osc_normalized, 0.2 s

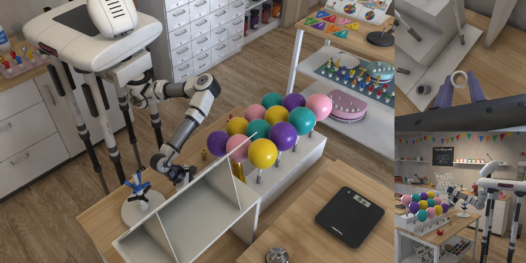R 712 -164 882, 50 39 -78, 62 -78 0, 27. Base. Camera 1250 -767 2004, -47 54 -70, 78 63 -5

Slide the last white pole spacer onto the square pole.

[-0.001, -0.001, 0.128, 0.000, 0.000, 0.000, 1.00, 0.000, 0.000, 0.000]
